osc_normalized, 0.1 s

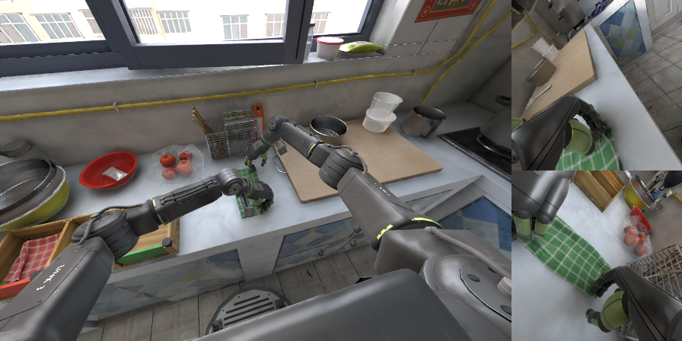R 620 -171 30, 10 -14 -99, 5 99 -13, 29, tips 14 25 124, 24 69 125, 7 69 125, -10 40 66, -21 39 59. L 420 -133 13, 0 0 -100, -17 98 0, 0, tips 16 -44 120, 22 -58 123, 6 -57 122, -10 -40 64, -21 -39 57. Base. Head -15 48. Camera 100 -22 599, 64 -17 -75, -26 -97 0

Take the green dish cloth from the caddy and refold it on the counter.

[0.000, 0.000, 0.000, 0.000, 0.000, 0.000, 0.40, 0.000, 0.000, 0.000, 0.000, 0.000, 0.000, 0.000, 0.000, 0.000, 0.000, 0.000, 0.000, 0.000, 0.000, 0.000, 0.000, 0.000, 0.000, 0.000, 0.000, 0.000, 1.00, 0.001, -0.011, 0.000, 0.000, 0.000, 0.000, 0.000, 0.000, 0.000, 0.000, 0.000, 0.000, 0.000, 0.000, 0.000, 0.000, 0.000, 0.000, 0.000, 0.000]
